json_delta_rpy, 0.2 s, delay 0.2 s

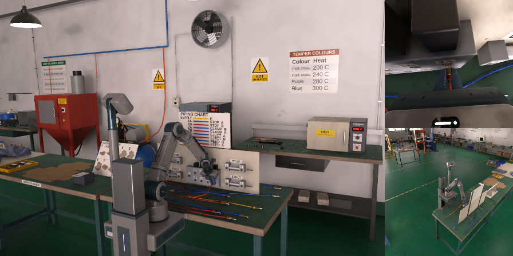R 642 -83 879, 51 -1 -86, -1 -100 0, 14. Base. Camera -1316 -1062 1625, 85 50 -16, 50 -87 -3

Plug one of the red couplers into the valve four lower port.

{"arm": {"position": {"x": 0.7, "y": 0.0, "z": -0.5}, "grip": 0.29}}
